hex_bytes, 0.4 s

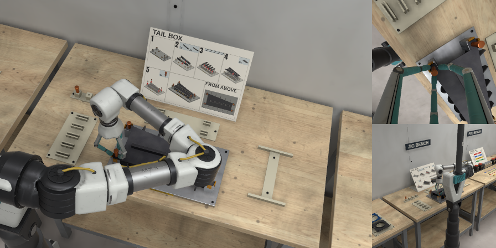R -169 1351 834, 4 100 2, 97 -5 22, 24, tips 0 -18 199, 16 10 200, -16 9 200. Base. Camera 1446, 5 81 58, 100 -6 0

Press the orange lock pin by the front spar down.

7FE8956DE8567E57FFDBE800800800800800800800800800800800800
